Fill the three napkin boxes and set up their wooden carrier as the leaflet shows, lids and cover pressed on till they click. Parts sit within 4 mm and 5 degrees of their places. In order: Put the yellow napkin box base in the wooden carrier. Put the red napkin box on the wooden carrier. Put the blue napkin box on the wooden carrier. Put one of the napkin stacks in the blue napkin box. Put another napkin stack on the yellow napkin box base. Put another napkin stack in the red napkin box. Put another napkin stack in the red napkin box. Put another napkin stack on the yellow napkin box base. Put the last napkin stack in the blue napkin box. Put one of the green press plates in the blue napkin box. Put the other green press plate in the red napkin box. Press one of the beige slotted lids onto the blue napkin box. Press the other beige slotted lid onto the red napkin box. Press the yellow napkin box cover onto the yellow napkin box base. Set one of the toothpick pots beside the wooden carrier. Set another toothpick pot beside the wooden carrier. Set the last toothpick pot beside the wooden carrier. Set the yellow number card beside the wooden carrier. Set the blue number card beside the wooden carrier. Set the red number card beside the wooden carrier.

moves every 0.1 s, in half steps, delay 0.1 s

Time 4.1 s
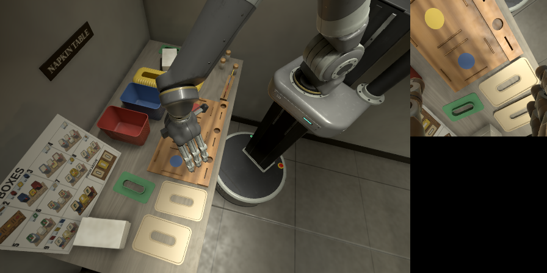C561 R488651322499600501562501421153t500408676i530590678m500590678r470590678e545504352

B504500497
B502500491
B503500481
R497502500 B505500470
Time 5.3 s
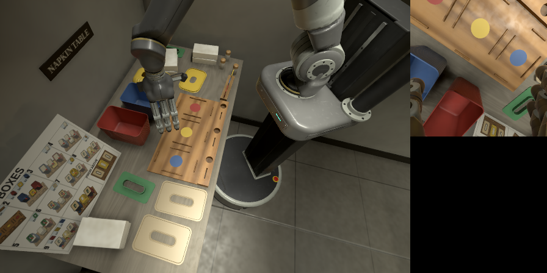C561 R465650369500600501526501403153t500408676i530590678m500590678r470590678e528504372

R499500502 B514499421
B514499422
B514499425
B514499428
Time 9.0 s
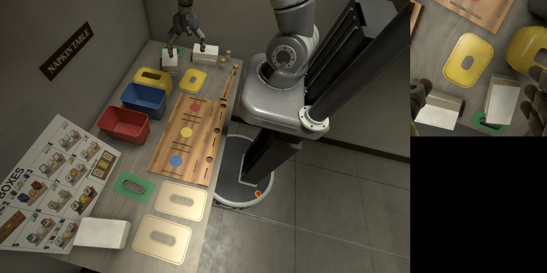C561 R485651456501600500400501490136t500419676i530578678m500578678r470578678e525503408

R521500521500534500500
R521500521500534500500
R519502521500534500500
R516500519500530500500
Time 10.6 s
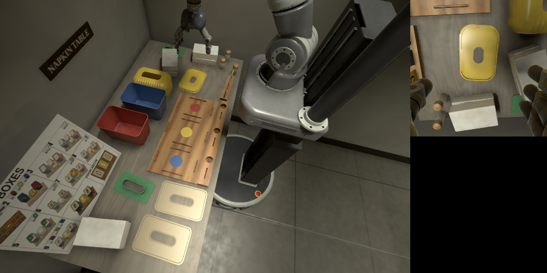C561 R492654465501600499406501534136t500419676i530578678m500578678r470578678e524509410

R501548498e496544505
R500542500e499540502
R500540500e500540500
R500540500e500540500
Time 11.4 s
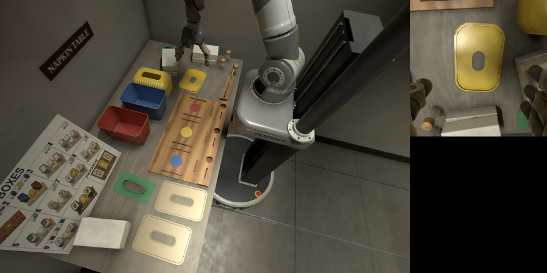C561 R492673465501600500406501534136t500419676i530578678m500578678r470578678e523527410

R500538500e501538498
R501530498e505534494
R500514500
hold
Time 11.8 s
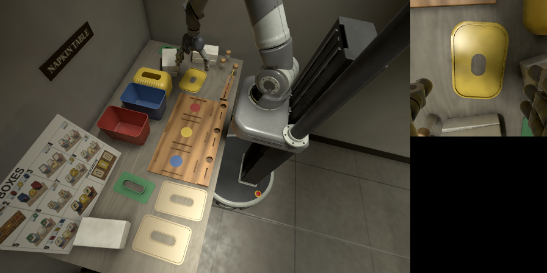C561 R492681465501600499406501534136t500419676i530578678m500578678r470578678e524534409

hold
hold
hold
R501502498
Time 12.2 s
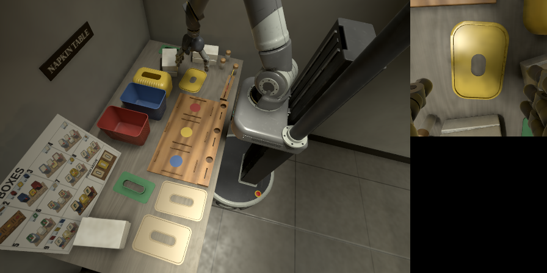C561 R492681465501600499406501534136t500419676i530578678m500578678r470578678e524534409

R501512498
R500524500
R500538500
R500550500
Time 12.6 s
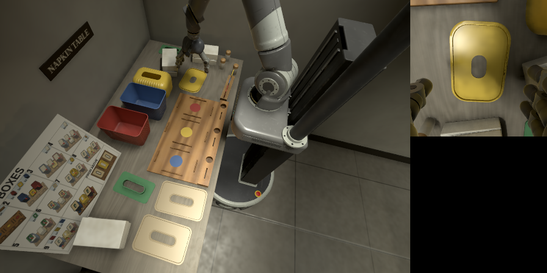C561 R492686465501600499406501534136t500419676i530578678m500578678r470578678e522537412

R501558498
R501560498
R501554498
R501544498
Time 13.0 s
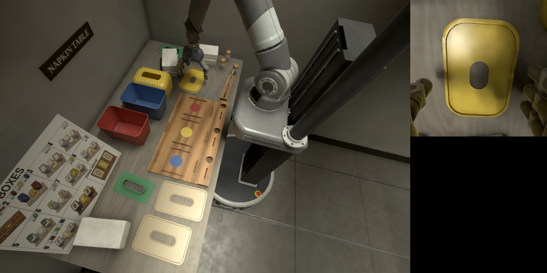C561 R492699464502600499406502534136t500419676i530578678m500578678r470578678e517544419

R501530498
R501518498
R501508498
hold
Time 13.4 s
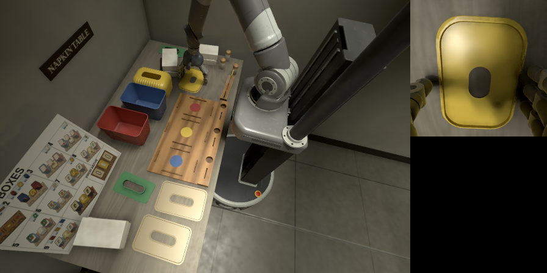C561 R493703464501600499406501534136t500419676i530578678m500578678r470578678e515546421

hold
R500500500
R498502499
R498506499
R500506500
R500506500
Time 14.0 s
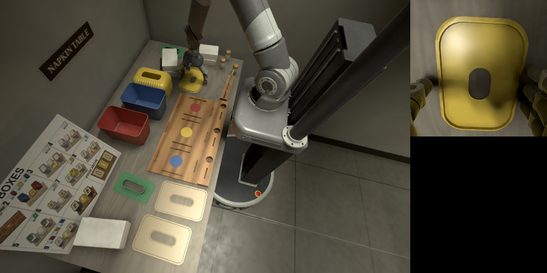C561 R492704464501600500406501534136t500419676i530578678m500578678r470578678e515547422

R498506499
R498506499501500498500
R498504499
R500500500500500500500
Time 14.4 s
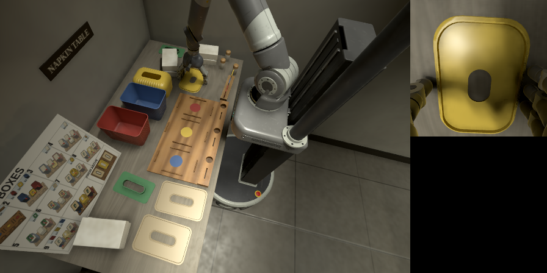C561 R492705464502600500406501534136t500419676i530578678m500578678r470578678e514548422

hold
R500500500
hold
hold
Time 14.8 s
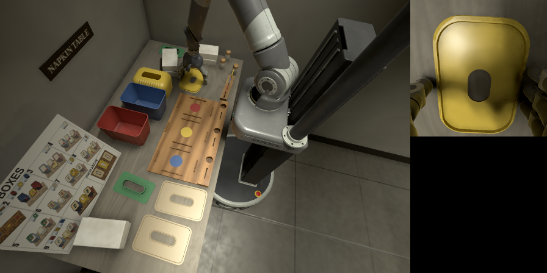C561 R492705464501600500406501534136t500419676i530579678m500578678r470578678e514548422

hold
Rt500503500i500496500m500497500r500497500
Rt500506500i500494500m500494500r500494500
Ri500494500m500494500r500494500
Ri500494500m500494500r500494500
Ri500494501m500494501r500494501
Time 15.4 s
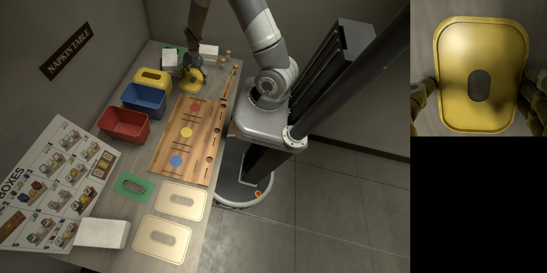C561 R492705464501600500406501534126t500424676i530573678m500573678r470573678e514548422

Rt500502500i500493501m500494501r500494501
Rt500503499i500494500m500494500r500494500
Rt500499500i500495500
Ri500501500m500495500r500495500
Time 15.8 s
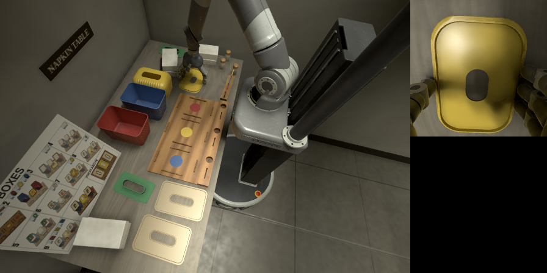C561 R492705464501600500406501534119t500426676i530567678m500567678r470567678e515547422

Rm500494500r500495500
Rm500494500r500494500
Rm500494500r500494500
Rt500508500i500498500m500498500r500499500
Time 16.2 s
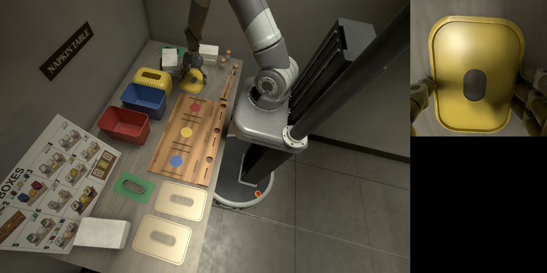C561 R492705464501600500406501534117t500423676i530568678m500563678r470563678e515547422

Rt500511501i500496501m500498501r500499501
hold
Rt500509501i500496500m500495500r500495500
Rm500494500r500494500
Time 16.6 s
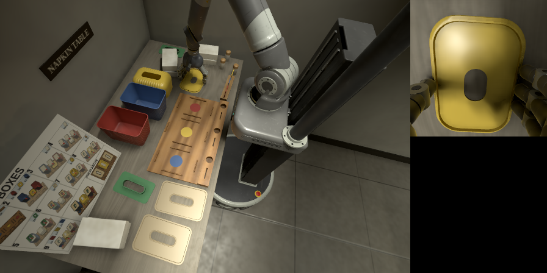C561 R492705464501600500406501534115t500426676i530566678m500564678r470564678e515547422

hold
R500500500
R500498500
R500498500
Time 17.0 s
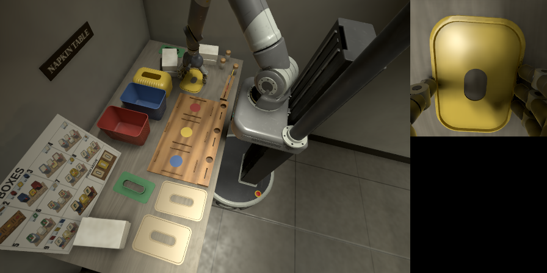C561 R492705464502600500406502534113t500427676i530565678m500563678r470563678e514547421

R500494500
R500490500t500508501i500497501m500494501r500494501
R500488500t500507500i500497500r500496500
R500486500t500506500i500497500m500497500r500497500
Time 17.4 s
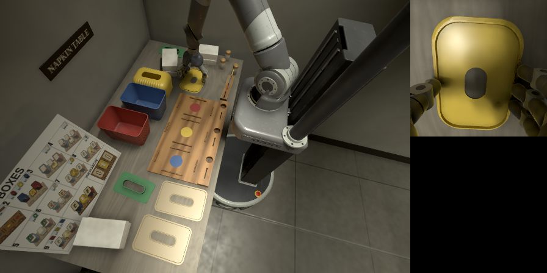C561 R492703464502600500406502534100t500434676i530562678m500558678r470558678e515546420

R500482500t500506500i500496500m500497500r500497500
R500502500t500503500i500496500m500496500r500495500
Rt500504500i500495500m500495500r500495500
Rt500504500i500495500m500495500r500495500
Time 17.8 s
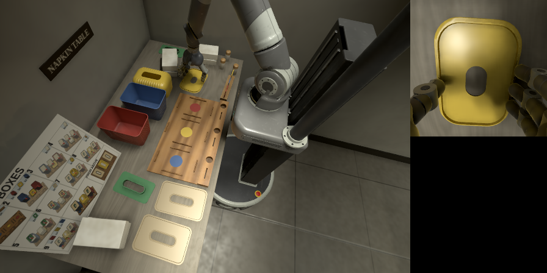C561 R492702464502600500406502534093t500438676i530558678m500554678r470554678e516545420

Rt500504500i500495500m500495500r500495500
Rt500504500i500495500m500495500r500495500
Rt500504500i500495500m500495500r500495500
Rt500504500i500495500m500495500r500495500
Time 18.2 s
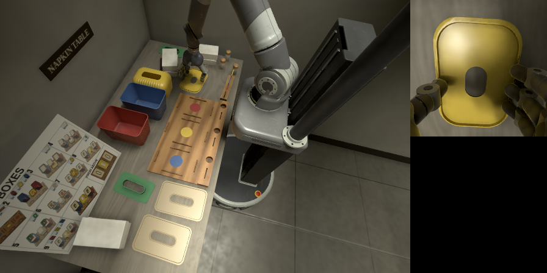C561 R492702464502600500406502534081t500443676i530552678m500548678r470547678e515546420

Rt500504500i500495500m500495500r500495500
Rt500505500i500495500m500495500r500495500
Ri500495500m500495500r500495500
Rt500505500i500495500m500495500r500495500
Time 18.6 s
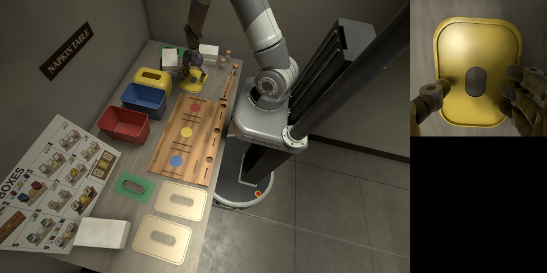C561 R492702464502600500406502534072t500447676i530547678m500543678r470542678e515546420

Rt500505500i500495500m500495500r500495500
Rt500505500i500495500m500495500r500495500
Rt500505500i500495500m500494500r500495500
Rt500505500i500495500m500494500r500495500
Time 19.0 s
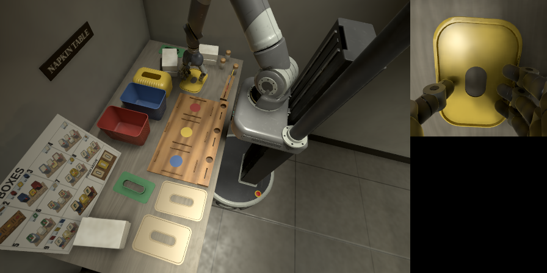C561 R492702464502600500406501534060t500453676i530540678m500536678r470536678e515546420

Rt500505500i500495500m500494500r500495500
Rt500505500i500495500m500494500r500495500
Rt500505500i500495500m500494500r500495500
Rt500506500i500495500m500494500r500495500
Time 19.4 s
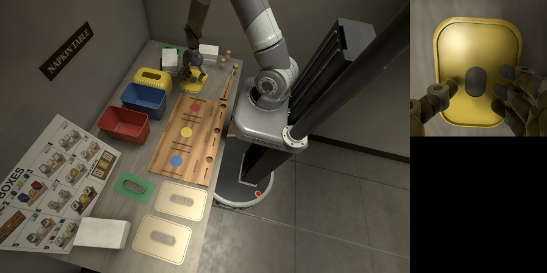C561 R492702464502600500406501534047t500458676i530534678m500528678r470530678e515546420

Rt500506500i500495500m500494500r500495500
Rt500506500i500495500m500494500r500495500
Rt500506500i500495500m500494500r500495500
Rt500506500i500495500m500494500r500495500
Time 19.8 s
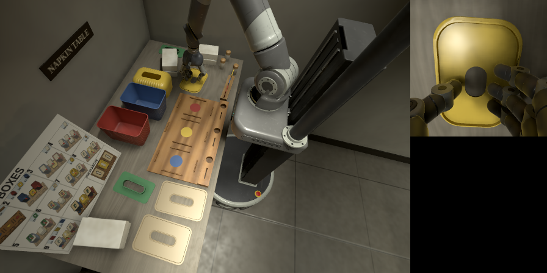C561 R492702464502600500406501534033t500465676i530528678m500521678r470524678e515546420

Rt500506500i500495500m500494500r500495500
Rt500506500i500495500m500494500r500495500
Rt500506500i500495500m500494500r500494500
Rt500506500i500495500m500494500r500494500
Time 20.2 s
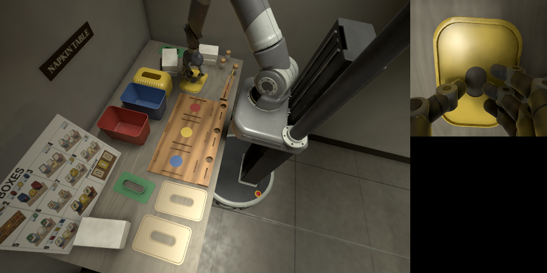C561 R492702464502600500406501534019t500472676i530522678m500514679r470518678e515546420

Rt500506500i500495500m500494500r500494500
Rt500506500i500494500m500494500r500494500
Rt500506500i500494500r500494500
Rt500506500i500494500r500494500
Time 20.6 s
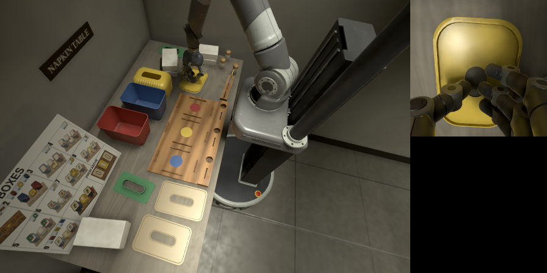C561 R492702464502600500406501534006t500479676i530516678m500507679r470510678e515546420

Rt500506500i500494500
Rt500506500i500494500
R503498500t500506500i500494500
R511494496t500506500
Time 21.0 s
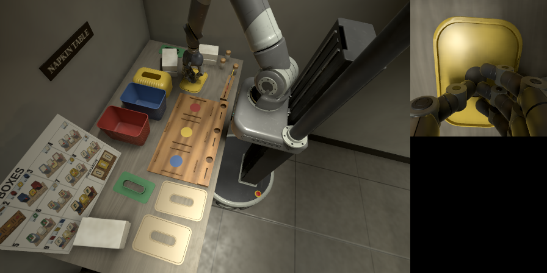C561 R492702464502600500406502534000t500485676i530509679m500507679r470506678e516545420

R521488494t500506500
R529482491t500505498i500497499m500497499r500498499
R533480489500502500500t500507497i500497499m500496498r500497499
R532482491t500507496i500497498r500497498
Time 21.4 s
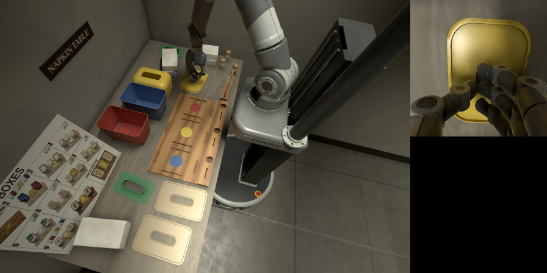C561 R498698462501600500406501534000t500489676i530505678m500508679r470505678e520541419

R528484492t500508496i500497498m500494497r500497498
R518488494t500509496i500497499m500493497
R511494496t500510495i500497499m500492497r500497499
hold
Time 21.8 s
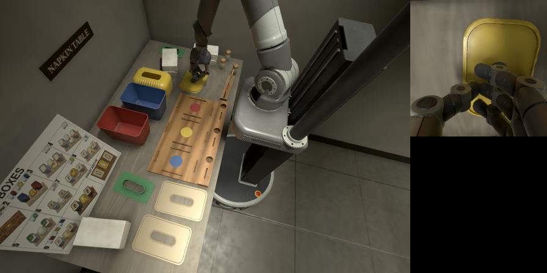C561 R503696461501600500406501535000t500490675i530502676m500509679r470502676e523539417

Rr500499500
hold
hold
R500498500499502502500t500509496
Ri500501500m500492497r500501500
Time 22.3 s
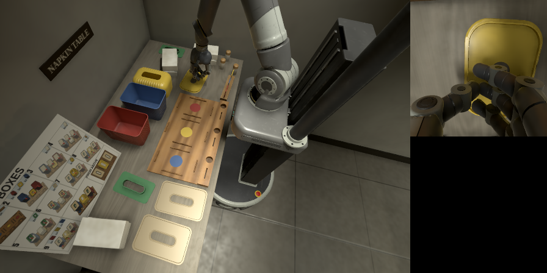C561 R503696461501600500406501535000t500491675i530501676m500509679r470501676e524538418

R500500500500500500500t500497503i500517507m500504502r500517507
Rt500469510i500560510m500527507r500553511
Rt500437507i500587500m500558505r500595496
Rt500433501i500596478m500565499r500592482
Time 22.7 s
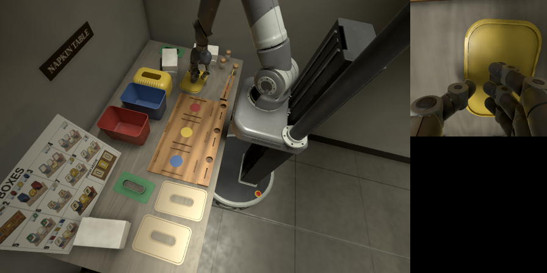C561 R503696461501600500406501535049t500464684i530555687m500536686r470554687e524538418

Rt500452495i500563476r500562477
Rt500470492m500530492r500528484
Rt500482494i500514489r500516489
Rt500487495i500509492r500512491
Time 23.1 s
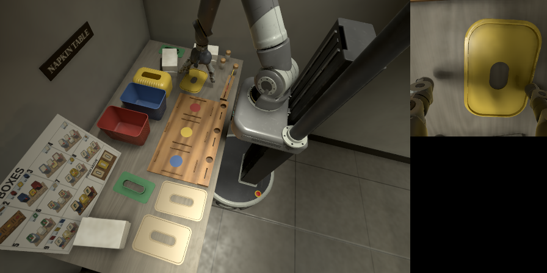C561 R503696461501600500406501535150t500414679i530618662m500587679r470617663e524538418

Rt500497497m500498499
Rt500508499m500489500
Rt500510499m500489500
Rt500510499m500490499
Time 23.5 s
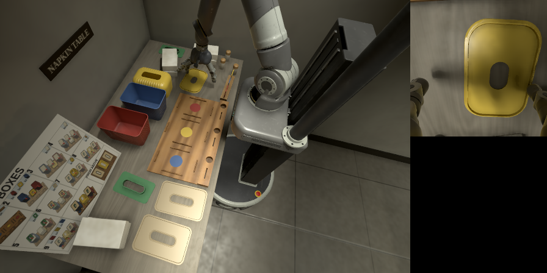C561 R503696461501600500406501535138t500418677i530624657m500579679r470623658e524538418

Rt500508499m500490499
Rt500507500m500489500
Rt500506500m500488500
Rt500507500m500488500
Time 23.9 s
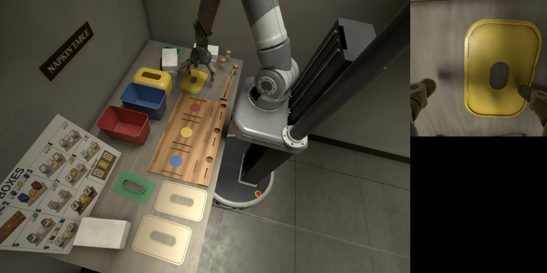C561 R503696461501600500406501535116t500426676i530624657m500566678r470623658e524538418

Rt500507500m500488500
Rt500508499m500488500
Rt500509499m500488499
Rt500509500m500488494
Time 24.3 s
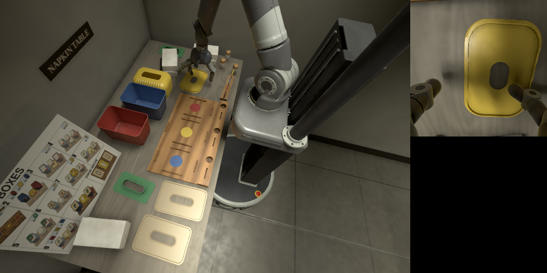C561 R503696461501600500406501535092t500435676i530624657m500551678r470623658e524538418

Rt500509500m500488488
Rt500510500m500488484
Rt500510500m500496493
Rt500510498m500497494
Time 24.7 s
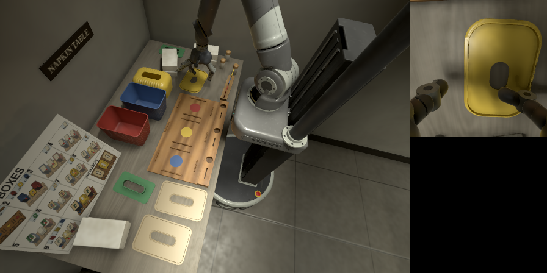C561 R503696461501600500406501535067t500446676i530624657m500535663r470623658e524538418

Rt500512491
Rt500512486
Rt500511487
Rt500506498i500499502m500496499r500500499
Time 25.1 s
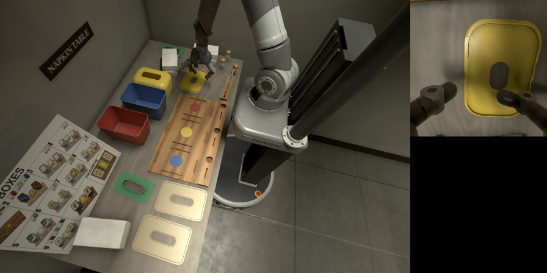C561 R503696461501600500406501535050t500461664i530624657m500534660r470623658e524538418

Rt500497503i500501500m500501500r500501499
Rt500499498m500501500r500502498
Rt500501496m500500499
Rt500502499i500497503m500495498r500501499
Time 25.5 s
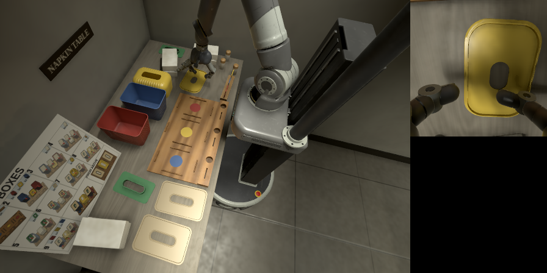C561 R503696461501600500406501535048t500463661i530625657m500534660r470621660e524538418

Rt500500498i500500499m500501501r500503497
Rt500500498i500501499r500505496
Ri500502498m500503501
Rt500500498r500503497
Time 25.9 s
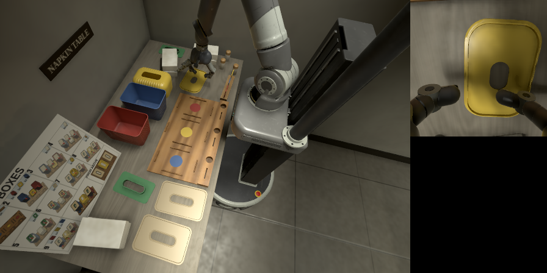C561 R503696461501600500406501535048t500463659i530625657m500534660r470624658e524538418

R501508498
R501518498
R502526501
R499532502
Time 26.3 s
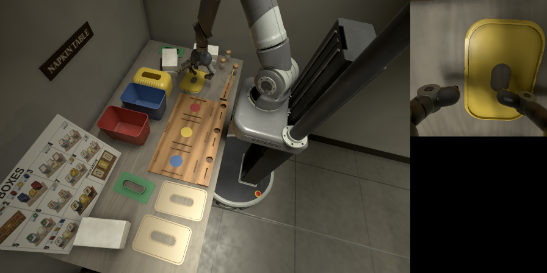C561 R503699461501600500406501535048t500463658i530625657m500534660r470625657e522541420

R500534500
R501530498
R501520498
R500512500
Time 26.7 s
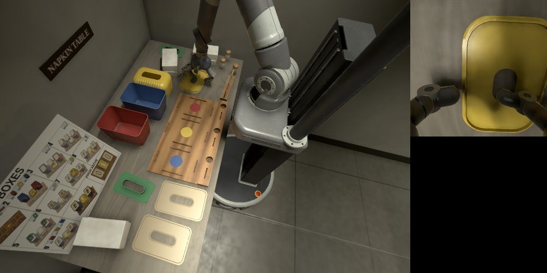C561 R503706461501600499406501535048t500463658i530625657m500534660r470625657e520545424

R500506500
hold
hold
hold
R500502500
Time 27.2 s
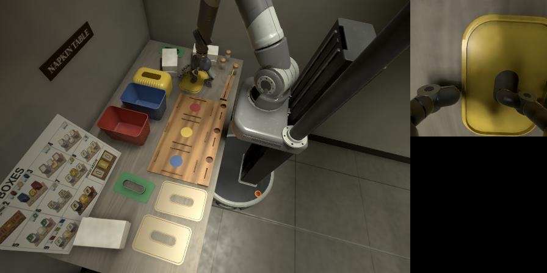C561 R503707461501600500406501535048t500463658i530625657m500534660r470625657e520545425

R500504500
R499506502
R500506500
R500506500
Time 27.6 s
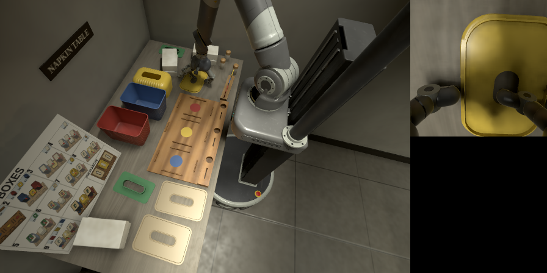C561 R503708461501600500406501535048t500463658i530625657m500534660r470625657e520546425

R500506500
R500506500
R500506500
R500504500
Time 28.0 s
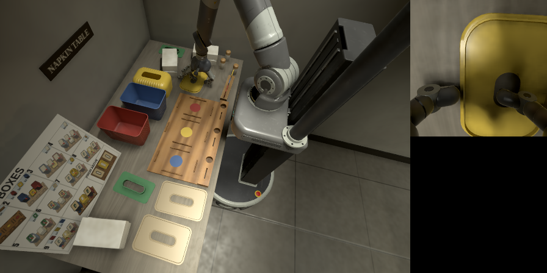C561 R503709461501600500406501535048t500463658i530625657m500534660r470625657e519547426

R500504500
R500506500
R500506500
R500500500
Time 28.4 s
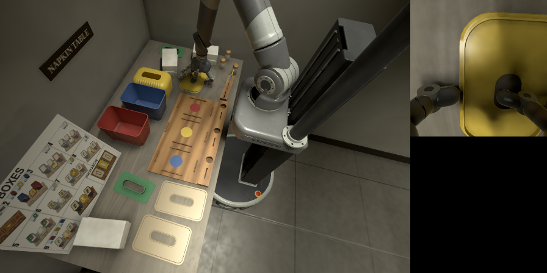C561 R503710461501600500406501535048t500463658i530625657m500534660r470625657e519548427

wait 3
Rm500500501
hold
Rt500505500m500495501
hold
Rt500504500m500495500
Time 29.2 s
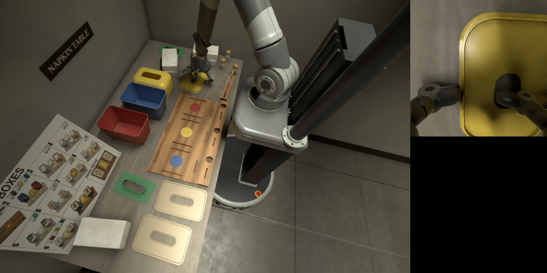C561 R503710461501600500406501535042t500466658i530625657m500531660r470625657e519547427

Rt500506500m500495500
Rt500502500m500498500
Rt500503499i500495504m500495498r500496504
R500502500t500503498i500493506r500493506
Rt500504498i500493506m500494498r500493506
Ri500492506m500493498r500492506
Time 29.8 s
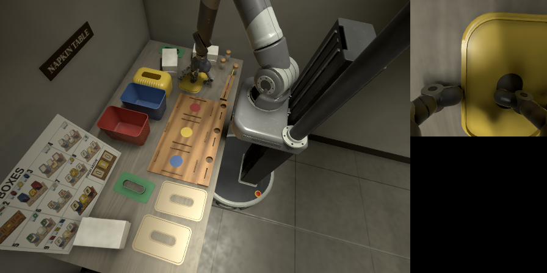C561 R503710461501600500406501535040t500467658i530620661m500530660r470620661e519547427

Ri500492506r500492506
hold
Ri500492505r500492506
Ri500492505r500492505
